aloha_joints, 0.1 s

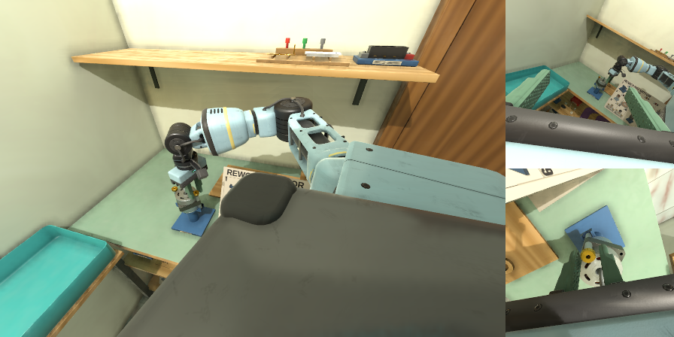R joints 102 61 -98 99 -92 81 -140, 468 -363 178, 0 0 -100, 3 100 0, 28. L joints 3 42 64 137 -56 75 -7, 273 349 471, 62 -78 -7, -75 -62 21, 110. Torso joints 498. Base. Head -61 39. Camera 81 -75 634, 38 -68 -63, -87 -49 0
[0.053, 0.738, 1.119, 2.396, -0.981, 1.314, -0.128, 1.00, 1.772, 1.057, -1.713, 1.722, -1.606, 1.417, -2.438, 0.25, 0.498, 0.000, 0.000, 0.000, -1.063, 0.676]

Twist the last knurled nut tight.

[0.053, 0.738, 1.121, 2.396, -0.980, 1.314, -0.126, 1.00, 1.763, 1.058, -1.700, 1.724, -1.610, 1.424, -2.831, 0.25, 0.497, 0.000, 0.000, 0.000, -1.062, 0.676]
